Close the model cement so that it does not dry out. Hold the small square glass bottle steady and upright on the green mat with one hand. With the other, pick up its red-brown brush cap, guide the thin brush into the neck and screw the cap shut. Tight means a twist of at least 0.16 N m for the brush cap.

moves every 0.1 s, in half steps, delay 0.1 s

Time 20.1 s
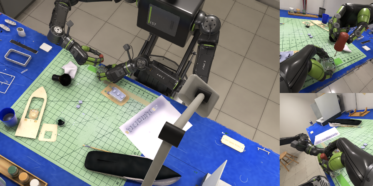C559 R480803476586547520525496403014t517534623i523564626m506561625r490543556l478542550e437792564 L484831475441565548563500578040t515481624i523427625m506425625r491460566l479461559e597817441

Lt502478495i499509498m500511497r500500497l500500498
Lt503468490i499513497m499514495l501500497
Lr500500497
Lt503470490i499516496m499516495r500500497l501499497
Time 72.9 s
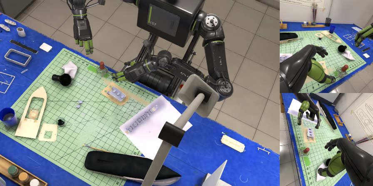C559 R467789482500600500525500403069t515505624i524589625m506589625r490541566l478539559e437766573 L505802458442567547562499578075t515499625i524409626m506408626r490460566l479461559e618794431

hold
hold
hold
hold
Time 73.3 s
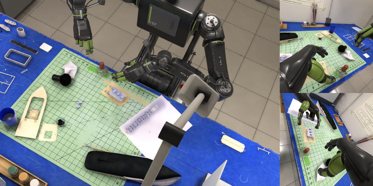C559 R467789482500600500525500403069t515505624i524589625m506589625r490541566l478539559e437766573 L505802458442567547562499578075t515499625i524409626m506408626r490460566l479461559e618794431

done
